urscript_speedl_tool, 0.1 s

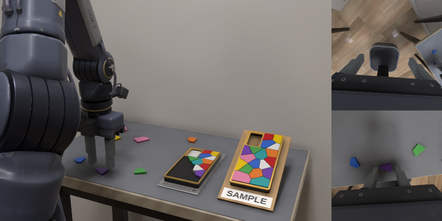R -151 408 808, 1 100 0, 88 -1 -47, 41. L -513 186 798, 0 100 0, 93 0 37, 110. Base. Camera 437, 0 33 94, 100 0 0

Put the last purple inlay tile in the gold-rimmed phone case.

speedl(in_tool([-0.004, 0.004, 0.009, 0.00, 0.00, 0.00]), a=5) # right
rq_move(160) # right
speedl(in_tool([0.000, 0.000, 0.000, 0.00, 0.00, 0.00]), a=5) # left
rq_move(0) # left
set_base([0.000, 0.000, 0.00])
